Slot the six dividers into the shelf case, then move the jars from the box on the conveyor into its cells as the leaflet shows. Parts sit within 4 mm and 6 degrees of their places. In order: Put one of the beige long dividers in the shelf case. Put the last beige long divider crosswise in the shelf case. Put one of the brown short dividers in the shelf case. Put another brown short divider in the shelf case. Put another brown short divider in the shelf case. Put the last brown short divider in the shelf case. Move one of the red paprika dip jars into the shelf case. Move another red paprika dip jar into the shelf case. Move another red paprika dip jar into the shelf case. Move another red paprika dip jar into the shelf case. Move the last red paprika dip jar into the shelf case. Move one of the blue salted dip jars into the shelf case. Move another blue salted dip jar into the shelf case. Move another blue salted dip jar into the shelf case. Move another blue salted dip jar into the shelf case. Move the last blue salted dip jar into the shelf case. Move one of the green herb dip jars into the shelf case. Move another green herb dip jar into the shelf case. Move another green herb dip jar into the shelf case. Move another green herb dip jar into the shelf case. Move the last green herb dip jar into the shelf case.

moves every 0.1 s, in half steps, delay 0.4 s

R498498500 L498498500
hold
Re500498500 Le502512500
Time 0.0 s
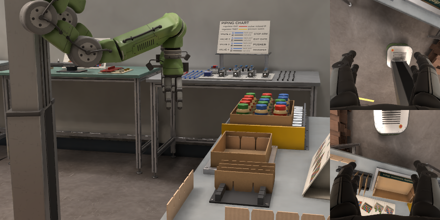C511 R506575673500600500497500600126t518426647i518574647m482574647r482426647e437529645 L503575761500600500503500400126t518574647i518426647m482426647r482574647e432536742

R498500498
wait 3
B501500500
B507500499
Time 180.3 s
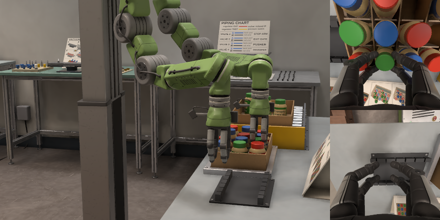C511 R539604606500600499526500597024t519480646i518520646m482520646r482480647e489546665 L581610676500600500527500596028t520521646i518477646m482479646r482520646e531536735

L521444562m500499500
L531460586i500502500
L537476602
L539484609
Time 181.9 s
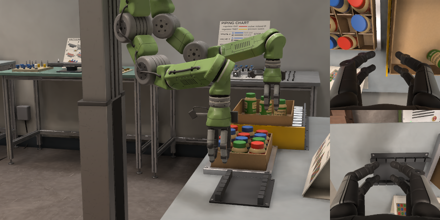C511 R539604606500600500526500597024t519480646i518520646m482520646r482480647e489546665 L605591740500600499527501596044t519530646i518470646m482469646r482530646e532540764

L537484602
L531490588
L525498570
L513506544
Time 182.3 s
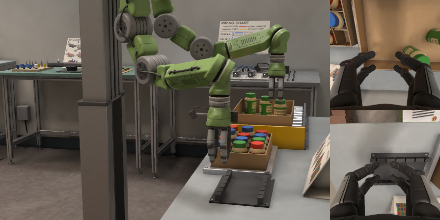C511 R539604606500600500526500597024t519480646i518520646m482520646r482480647e489546665 L614587763500600499526501596044t519530646i518470646m482469646r482530646e538536771

L504508520
L498506504
hold
hold
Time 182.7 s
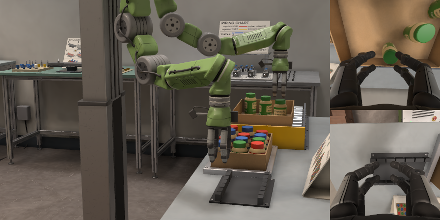C511 R539604606500600499526501597024t519480646i518520646m482520646r482480647e489546665 L622586782500600499526501596044t519530646i518470646m482469646r482530646e545532778

hold
L502516500t500498500i500502500m500502500r500498500
L502530498t500496500i500504500m500504500r500496500
L500534498i500504500
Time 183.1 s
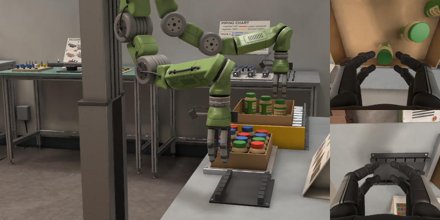C511 R539604606500600499526501597024t519480646i518520646m482520646r482480647e489546665 L622587784500600500526500596044t519530646i518470646m482469646r482530646e546532779

L500530500t500496500i500504500m500504500r500496500
L498516500t500496501i500504501m500504501r500496501
Li500504501m500504501r500496501
Lt500496500i500505500m500504500r500496500
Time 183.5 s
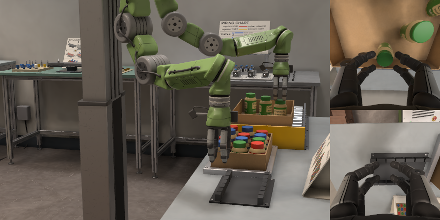C511 R539604606500600499526501597024t519480646i518520646m482520646r482480647e489546665 L623590784500600500526500596041t519528646i518472646m482471646r482528646e546533779

Lt500495500i500506500m500506500r500494500
L498500502t500494500i500503500m500506500r500494500
Lt499500500i500501500m500502500r500499500
L498496500t500491496i500515494m500513495r500487495
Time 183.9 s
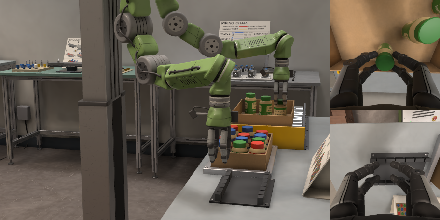C511 R539604606500600499526501597024t519480646i518520646m482520646r482480647e489546665 L623595784500600500526500596031t519524647i518476647m482476647r482524647e546534779

L498476500t500482492i500529487m500527488r500474488
L496452498t500480492i500529487m500527488r500473488
L482434482t499480492i500529487m500527488r500472487
L465430460t499478491i500532485m500529486r500469485
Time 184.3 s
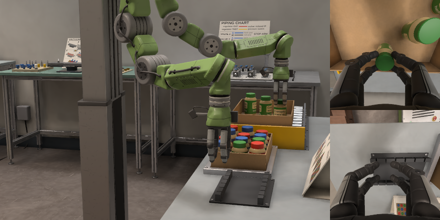C511 R539604606500600499526501597024t519480646i518520646m482520646r482480647e489546665 L623594784500600500526500596028t519522647i518478647m482478647r482521647e546534779

L447446435t499476488i500535482m500533483r500466482
L435470417t499476489
L429482409r500467483
L429484409
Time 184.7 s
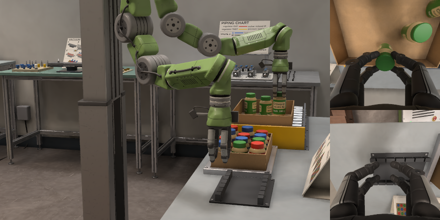C511 R539604606500600499526501597024t519480646i518520646m482520646r482480647e489546665 L621584781501600500526500597024t519520646i518480646m482481646r482519646e544533778

L429488411500502502500
L429490411
L427494411
L427500411e456498483
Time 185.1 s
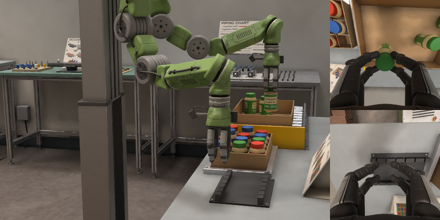C511 R539604606500600499526501597024t519480646i518520646m482520646r482480647e489546665 L607578764501600500526499597023t519519646i518480646m482481646r482519646e534535772

L427504411e460498485
L427506411e466504486
L427506411e470502488
L429508413e476502486
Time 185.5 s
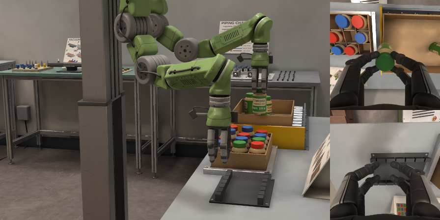C511 R539604606500600499526501597024t519480646i518520646m482520646r482480647e489546665 L594576747501600501527499596023t519519646i518480646m482481646r482519646e523537767

L429510413
L429510413
L429512413
L433520419
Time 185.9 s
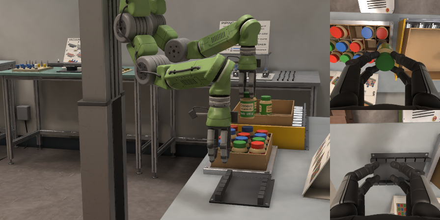C511 R539604606500600499526501597024t519480646i518520646m482520646r482480647e489546665 L576578725501600501527499596023t519519646i518480646m482481646r482519646e514537764

L451536443
L470550468
L486542488
L496524500
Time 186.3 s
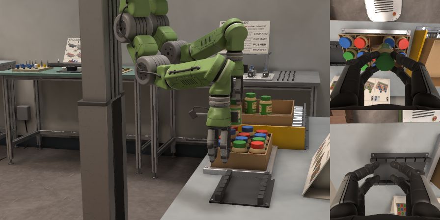C511 R539604606500600499526501597024t519480646i518520646m482520646r482480647e489546665 L561581705501600501527499596023t519519646i518480646m482481646r482519646e511540760

hold
L498502502
hold
hold
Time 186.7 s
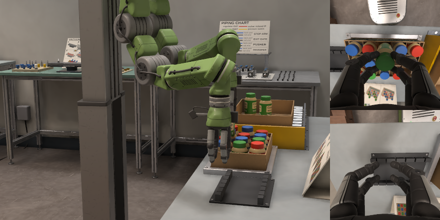C511 R539604606500600499526500597024t519480646i518520646m482520646r482480647e489546665 L556590699500600501527499596023t519519646i518480646m482481646r482519646e509544758

L500510502
L500524502
L500530502
L500532502
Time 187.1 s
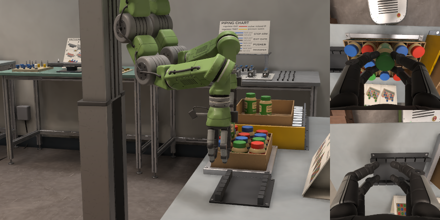C511 R539604606500600499526500597024t519480646i518520646m482520646r482480647e489546665 L556591699500600500527500596023t519519646i518480646m482481646r482519646e509545758

L498542502
L496552502
L498552502498500500500
L498544502
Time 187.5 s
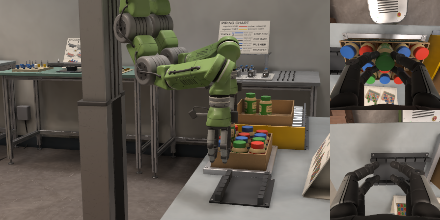C511 R539604606500600499526500597024t519480646i518520646m482520646r482480647e489546665 L556597699500600501527499596023t519519646i518480646m482481646r482519646e509546758

L498524502
hold
hold
hold
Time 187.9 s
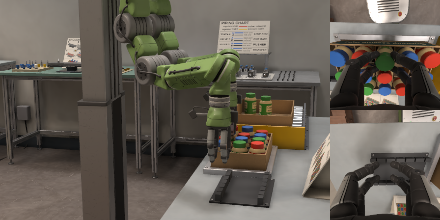C511 R539604606500600499526500597024t519480646i518520646m482520646r482480647e489546665 L556608699500600500527500596023t519519646i518480646m482481646r482519646e509549759

L498500502t499488495i500519493m500518493r500482493
L500502502t500501500i500501500m500501500r500499500
Li500499500m500499500r500501500
L498500504t500501500i500499500m500499500r500501500
Lt500501500i500498500m500499500r500501500
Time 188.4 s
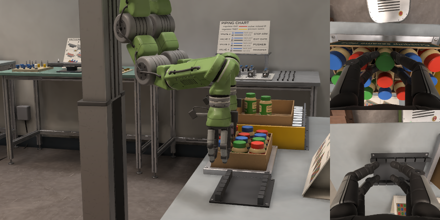C511 R539604606500600499526500597024t519480646i518520646m482520646r482480647e489546665 L556610699500600500527500596023t519519646i518480646m482481646r482519646e508549759

L498498502t500502500i500498500m500498500r500502500
L498480504t500508500i500492500m500491500r500509500
L502458508t499508500i500491500m500490500r500510500
L514444530t499505500i500494500m500493500r500506500
L525444554i500498500m500498500
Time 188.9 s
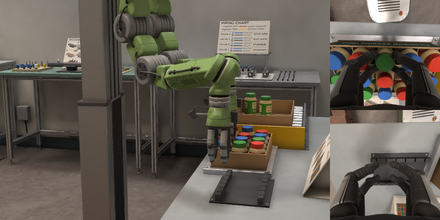C511 R539604606500600500526500597024t519480646i518520646m482520646r482480647e489546665 L556610699500600500527500596029t519522646i518478647m482478646r482522646e508549759

L537460576
L545478593
L547486599
L549486599
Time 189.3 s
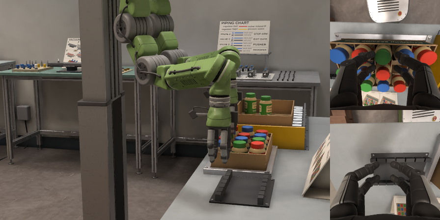C511 R539604606500600500526500597024t519480646i518520646m482520646r482480647e489546665 L558603701500600500527500596044t519530646i518470647m482470647r482530647e508548761

L549486599
L547486599
L547486597
L547486599
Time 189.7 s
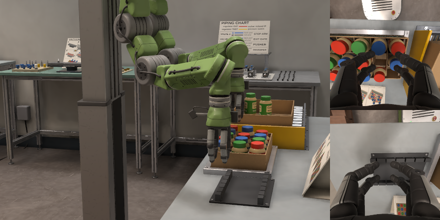C511 R539604606500600500526500597024t519480646i518520646m482520646r482480647e489546665 L567596720500600499527501596045t518530646i518469647m482470647r482530647e507547767

L549486599
L551484599e528482510
L549486599
L547486599
